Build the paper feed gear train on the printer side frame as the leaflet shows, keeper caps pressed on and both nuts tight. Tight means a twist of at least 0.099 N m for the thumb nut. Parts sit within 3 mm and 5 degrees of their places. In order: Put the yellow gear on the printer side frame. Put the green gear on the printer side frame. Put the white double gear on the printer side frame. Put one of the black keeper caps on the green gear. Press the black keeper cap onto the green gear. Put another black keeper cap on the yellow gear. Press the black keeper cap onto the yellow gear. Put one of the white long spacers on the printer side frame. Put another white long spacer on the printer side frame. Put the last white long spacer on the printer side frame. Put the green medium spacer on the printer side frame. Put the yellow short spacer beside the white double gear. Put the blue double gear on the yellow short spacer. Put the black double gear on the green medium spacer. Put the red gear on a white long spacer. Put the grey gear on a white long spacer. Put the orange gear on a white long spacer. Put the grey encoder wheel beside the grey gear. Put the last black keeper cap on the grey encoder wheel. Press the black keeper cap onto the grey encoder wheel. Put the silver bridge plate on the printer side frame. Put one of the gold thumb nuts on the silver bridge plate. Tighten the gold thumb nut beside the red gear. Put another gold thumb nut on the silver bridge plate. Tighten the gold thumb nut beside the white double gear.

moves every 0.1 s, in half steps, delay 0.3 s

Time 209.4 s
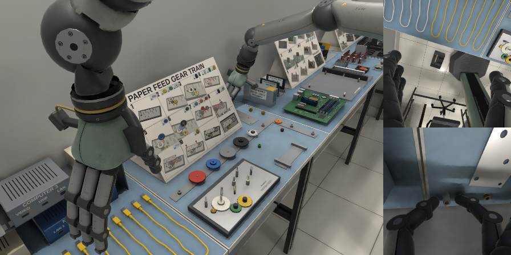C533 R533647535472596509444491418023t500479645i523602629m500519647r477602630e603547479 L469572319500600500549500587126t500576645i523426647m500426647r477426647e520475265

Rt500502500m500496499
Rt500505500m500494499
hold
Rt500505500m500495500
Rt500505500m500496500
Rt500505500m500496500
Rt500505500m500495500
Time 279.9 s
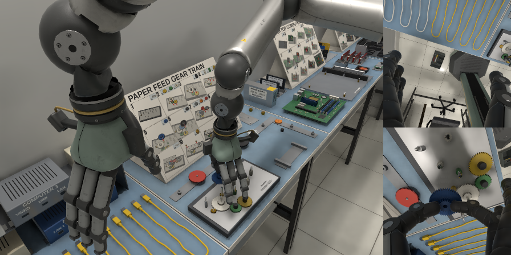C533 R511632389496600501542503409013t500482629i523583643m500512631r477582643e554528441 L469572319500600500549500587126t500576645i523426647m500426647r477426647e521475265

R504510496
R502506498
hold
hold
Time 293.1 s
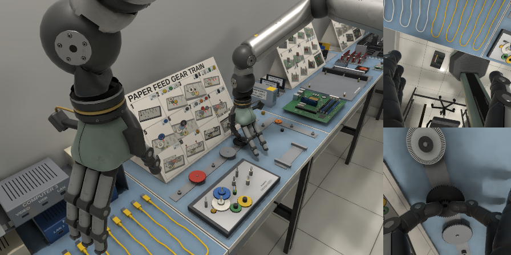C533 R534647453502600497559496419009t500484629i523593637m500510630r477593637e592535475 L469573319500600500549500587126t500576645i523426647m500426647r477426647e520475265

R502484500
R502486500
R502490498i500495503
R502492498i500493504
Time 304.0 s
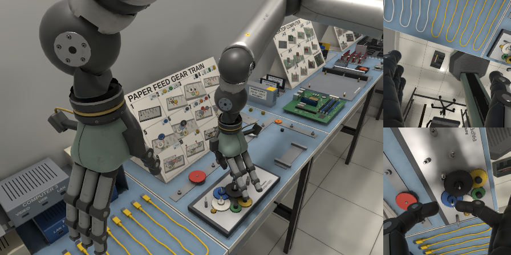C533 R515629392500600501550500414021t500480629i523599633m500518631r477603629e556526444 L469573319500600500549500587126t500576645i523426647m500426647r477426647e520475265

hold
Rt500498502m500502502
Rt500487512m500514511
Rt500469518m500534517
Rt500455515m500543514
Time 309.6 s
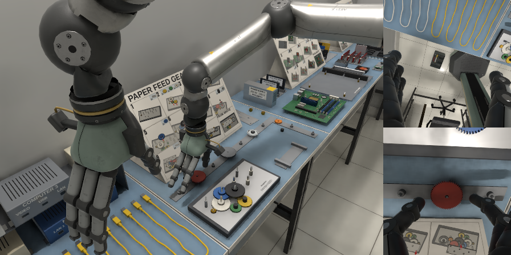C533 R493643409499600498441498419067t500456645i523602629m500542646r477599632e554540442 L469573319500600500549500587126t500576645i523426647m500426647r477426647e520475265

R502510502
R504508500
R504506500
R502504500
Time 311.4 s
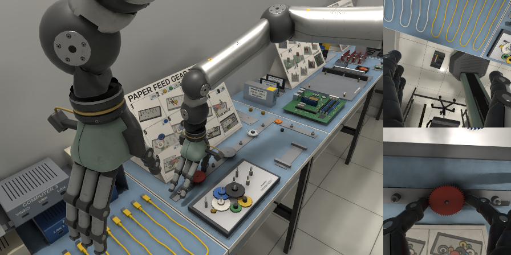C533 R493647409499600498441498419051t500464645i523602629m500533647r477598633e553543441 L469573319500600500549500587126t500576645i523426647m500426647r477426647e520475265

Rt500505499i500496504m500491498r500500499
Ri500494505r500497502
Rt500506499i500494505r500497503
Ri500494505r500498502
Ri500494505
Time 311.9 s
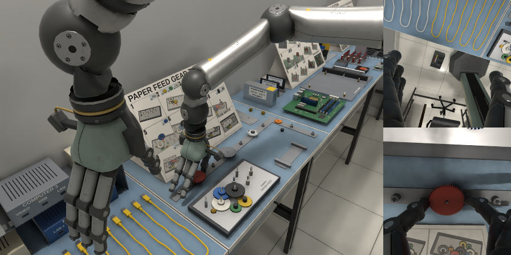C533 R493647409499600498441498419049t500465645i523600632m500532646r477595636e553543441 L469573319500600500549500587126t500576645i523426647m500426647r477426647e520475265

Ri500493505r500499501
Ri500496503
hold
Ri500499501
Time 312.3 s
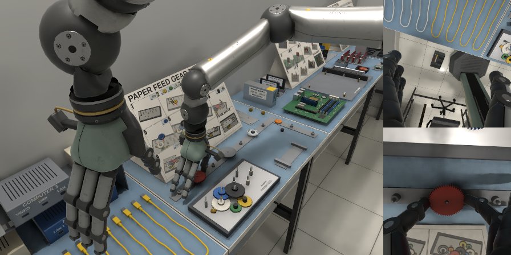C533 R493647409499600498441498419049t500465645i523594637m500532646r477592638e553543441 L469573319500600500549500587126t500576645i523426647m500426647r477426647e520475265

Ri500499500
hold
hold
R502496500
R502492500
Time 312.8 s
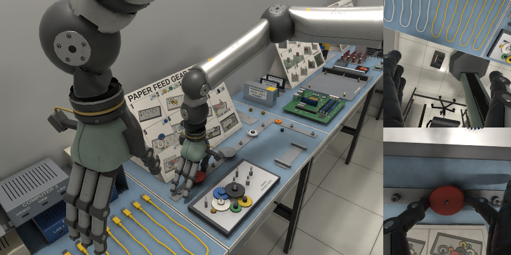C533 R493647409499600498441498419049t500465645i523589640m500532646r477592638e553543441 L469573319500600500549500587126t500576645i523426647m500426647r477426647e520475265

R502490500
R502488502
R502486502
R502484500
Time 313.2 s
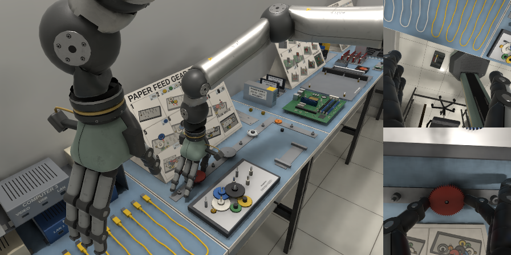C533 R493646409499600498441498419049t500465645i523585642m500532646r477592638e553542442 L469573319500600500549500587126t500576645i523426647m500426647r477426647e520475265

R504482500
R504482502
R502484502
R502488500
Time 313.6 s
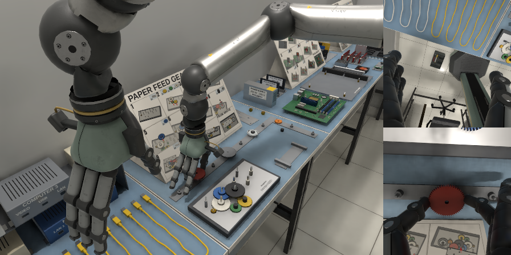C533 R493644409499600498441498419049t500465645i523585642m500532646r477592638e553541442 L469573319500600500549500587126t500576645i523426647m500426647r477426647e520475265

R502488500
hold
Re498492496
hold
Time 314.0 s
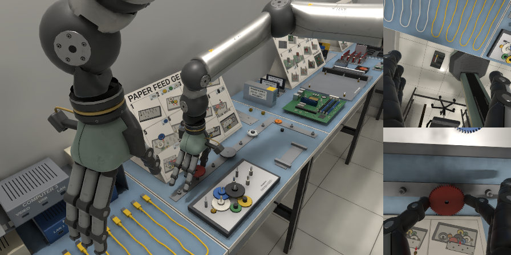C533 R493641409499600498441498419049t500465645i523585642m500532646r477592638e554539442 L469573319500600500549500587126t500576645i523426647m500426647r477426647e520475265

R504496500
hold
hold
hold
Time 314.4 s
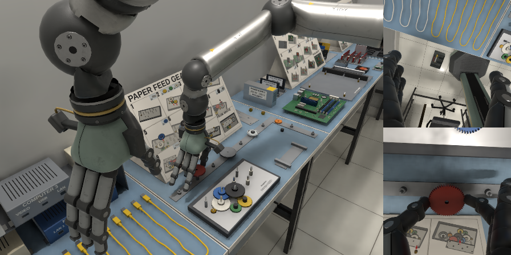C533 R493641409499600498441498419049t500465645i523585642m500532646r477592638e554538442 L469573319500600500549500587126t500576645i523426647m500426647r477426647e521476265

R504496500
R506494500
R506492502
R506490500
R506486500
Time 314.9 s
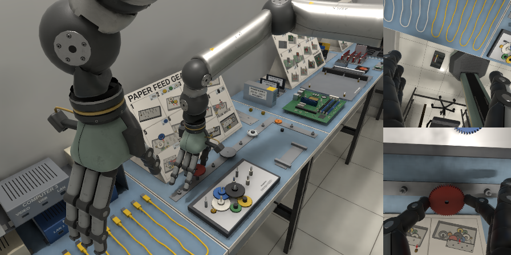C533 R493640409499600498441498419049t500465645i523585642m500532646r477592638e554538442 L469573319500600500549500587126t500576645i523426647m500426647r477426647e521476265

R506484498500494500500
R506484498500490500500
R506482498500482500500
R508480498500476500500
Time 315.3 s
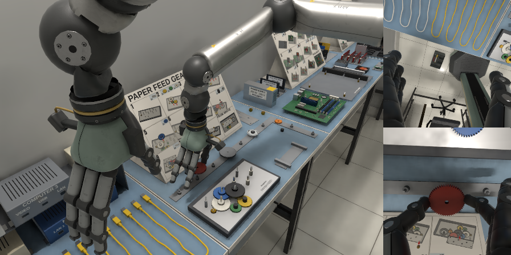C533 R494637409499600498443498418049t500465645i523585642m500532646r477592638e554536443 L469573319500600500549500587126t500576645i523426647m500426647r477426647e521476265

R510480497500472500500
R510480497500468500500
R512480497500466500500
R516484495500466500500
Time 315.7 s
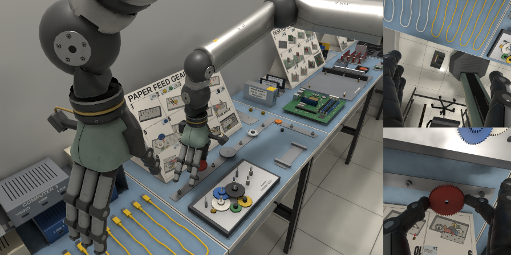C533 R495634408499600498454498411049t500465645i523585642m500532646r477592638e555533443 L469573319500600500549500587126t500576645i523426647m500426647r477426647e521476265

R518486495500466500500
R518488495500466500500
R518492495498466500500
R520492493498466500500
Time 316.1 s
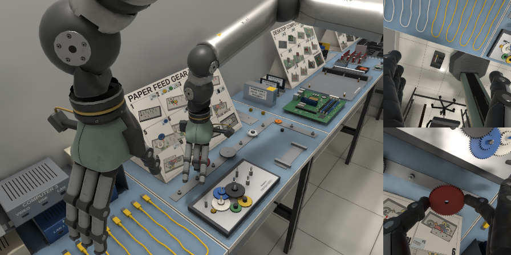C533 R497631407499600498478498402049t500465645i523585642m500532646r477592638e556530444 L469573319500600500549500587126t500576645i523426647m500426647r477426647e521476265

R519492491500466500500e502482498
R521492491500466500500e500480496
R521494491500466500500
R522494493500466500500
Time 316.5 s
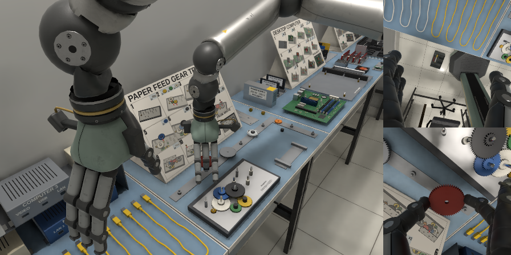C533 R501629406500600497504497400049t500465645i523585642m500532646r477592638e557527445 L469573319500600500549500587126t500576645i523426647m500426647r477426647e521476265

R522498493500466500500
R522498493500466500500
R522498493500468500500
R522496493500466500500
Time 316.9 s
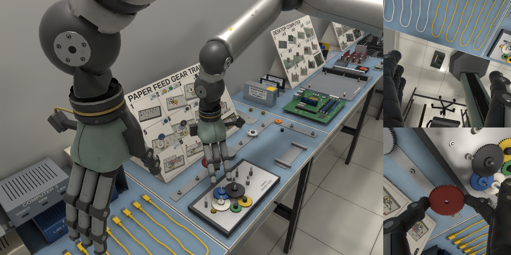C533 R505628404501600498533498405049t500465645i523585642m500532646r477592638e558522445 L469573319500600500549500587126t500576645i523426647m500426647r477426647e520475265

R520496493500466500500
R522496493500466500500
R522498493498466500500
R520500493498466500500
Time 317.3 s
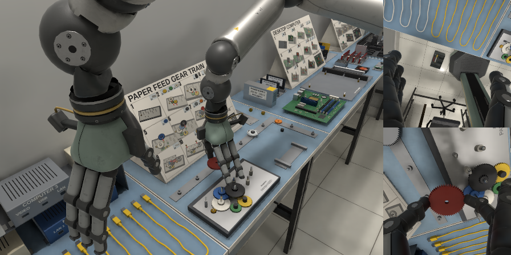C533 R509628402501600498552498415049t500465645i523585642m500532646r477592638e558521445 L469573319500600500549500587126t500576645i523426647m500426647r477426647e520475265

R520500493500466500500e500488492
R522502493500466500500e500486492
R521502491500468500500
R519502491500468500500
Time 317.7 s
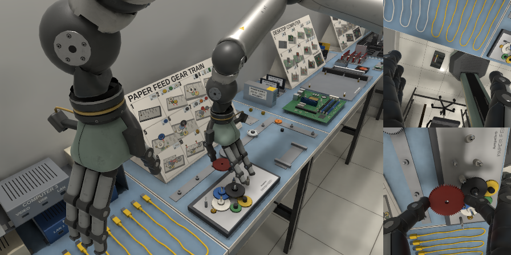C533 R512628400502600498572497431049t500465645i523585642m500532646r477592638e559519446 L469573319500600500549500587126t500576645i523426647m500426647r477426647e520475265

R520504493500472500500
R520506495500478502500
R518508495500486502500
R516510495500494500500
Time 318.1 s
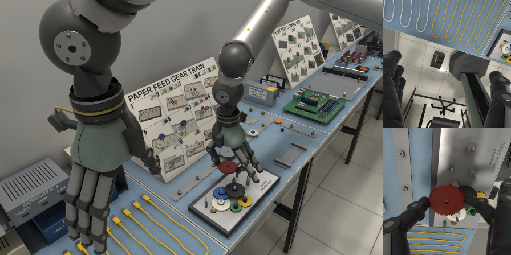C533 R516629398502600499587497451049t500465645i523585642m500532646r477592638e559517444 L469573319500600500549500587126t500576645i523426647m500426647r477426647e520475265

R512512495
R508514498
R506512498
R506512498
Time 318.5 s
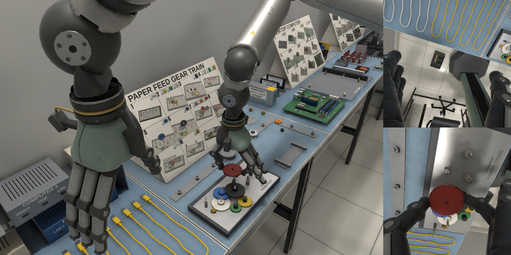C533 R519631397502600499591498459049t500465645i523585642m500532646r477592638e559517444 L469573319500600500549500587126t500576645i523426647m500426647r477426647e520475265

R506510500
R506506500
R504504500
hold
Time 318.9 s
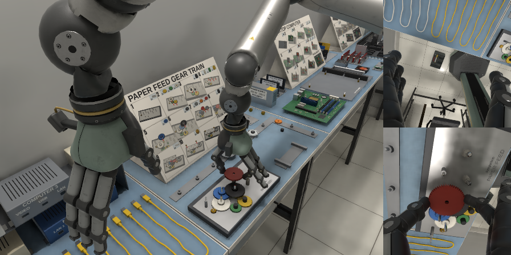C533 R520634397502600499591498459049t500465645i523585642m500532646r477592638e558519444 L469573319500600500549500587126t500576645i523426647m500426647r477426647e520475265

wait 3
R504500502
R504502502
hold
R502502500
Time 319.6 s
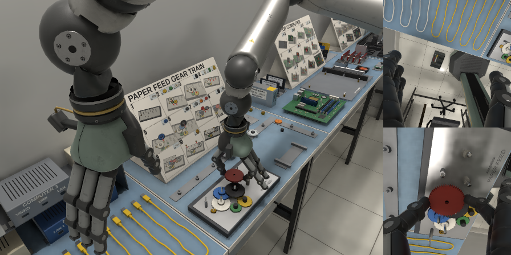C533 R520635396502600499591498458049t500465645i523585642m500532646r477592638e558520444 L469573319500600500549500587126t500576645i523426647m500426647r477426647e520475265

R502504500
hold
R502502500
hold
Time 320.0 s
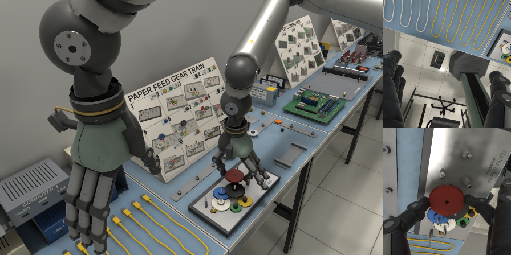C533 R520636397502600499591498458049t500465645i523585642m500532646r477592638e558520444 L469573319500600500549500587126t500576645i523426647m500426647r477426647e520475265

R502502502
R502502502
R504504502
hold
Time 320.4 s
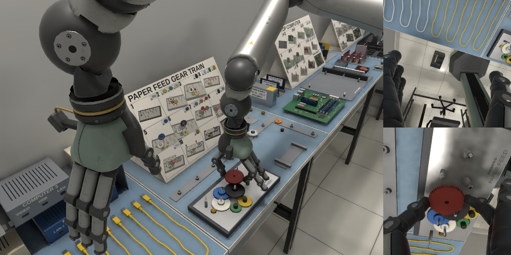C533 R520636397502600499591498458049t500465645i523585642m500532646r477592638e558521444 L469573319500600500549500587126t500576645i523426647m500426647r477426647e520475265

R502502500
R502504500
R502506500
R502504502
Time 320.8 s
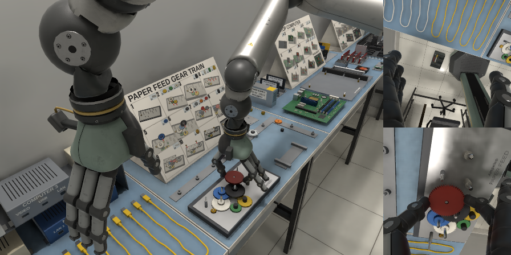C533 R520637397502600499591498458049t500465645i523585642m500532646r477592638e558522444 L469573319500600500549500587126t500576645i523426647m500426647r477426647e520475265

R502504502
hold
R502502500
R504502500
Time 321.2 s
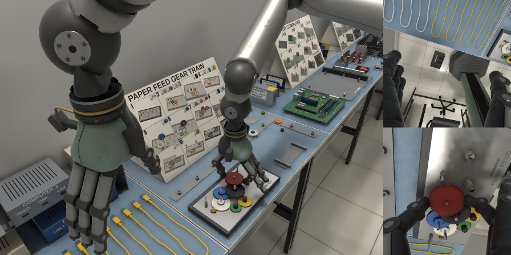C533 R520638397502600499591498459049t500465645i523585642m500532646r477592638e557522444 L469573319500600500549500587126t500576645i523426647m500426647r477426647e520475265

R504502500
hold
hold
hold
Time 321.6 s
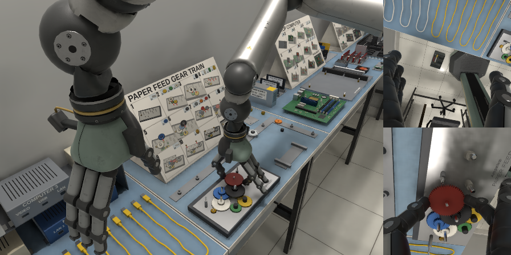C533 R520639397502600499591498458049t500465645i523585642m500532646r477592638e557523444 L469573319500600500549500587126t500576645i523426647m500426647r477426647e520475265

Rt500503500i500503498m500496500
Rt500501500i500501500m500500501
Rt500499500m500501500
hold
Rt500499500m500501499
Rt500498500m500502500
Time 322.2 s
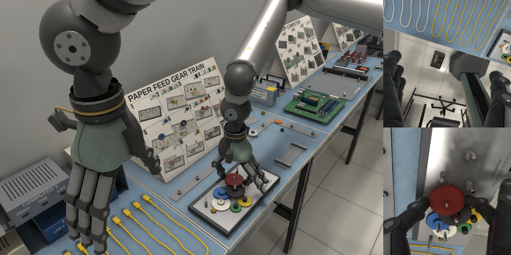C533 R520640397502600499591498458050t500465645i523585643m500532647r477592638e557523444 L469573319500600500549500587126t500576645i523426647m500426647r477426647e520475265

Rt500494500i500503498m500505500r500502499
Rt500491500i500510493m500509500r500506495
Ri500510493m500509500
Ri500509493m500506500
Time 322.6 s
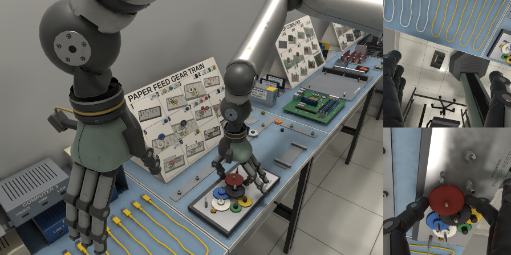C533 R520640397502600499591498458052t500464645i523586642m500534646r477592638e557523444 L469573319500600500549500587126t500576645i523426647m500426647r477426647e520475265

Ri500508493r500505496
Ri500507494
R502496500
R502492500
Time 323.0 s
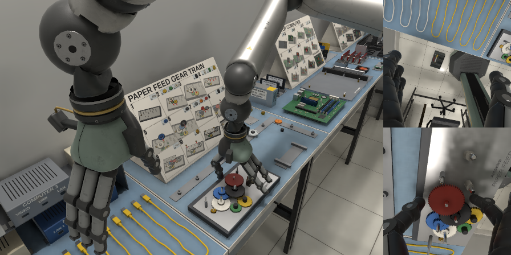C533 R521640397502600499591498458069t500456645i523595636m500542646r477593637e557523444 L469573319500600500549500587126t500576645i523426647m500426647r477426647e520475265

R502484502i500502499r500504497
R502474502
R502466506r500504497
R503462516500498500500r500504496e517470509
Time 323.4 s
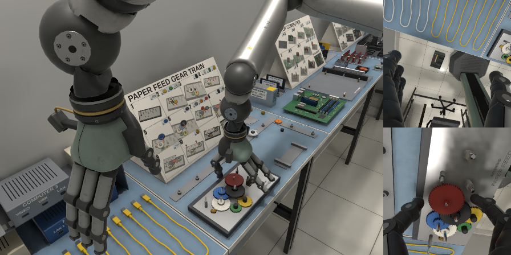C533 R520639397502600499591498458070t500455645i523602630m500543646r477596635e557522444 L469573319500600500549500587126t500576645i523426647m500426647r477426647e520475265

R504464532r500504496e523470517
R503474550i500502498e528480526
R502486564500498500500r500503498e530488532
R500496572500490500500e530494532
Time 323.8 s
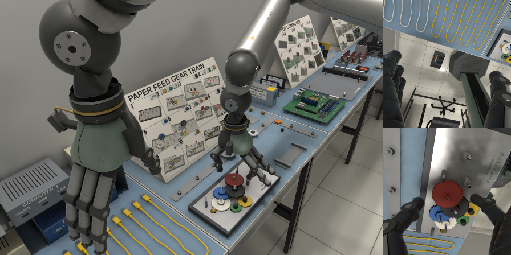C533 R520631399502600499591498459070t500455645i523601631m500543646r477599632e561516446 L469573319500600500549500587126t500576645i523426647m500426647r477426647e520475265

R499500576500484500500r500504496e528496530
R499502576500480500500r500502498e530510536
R501504576500478500500e530520538
R503506576500478502500e532528538
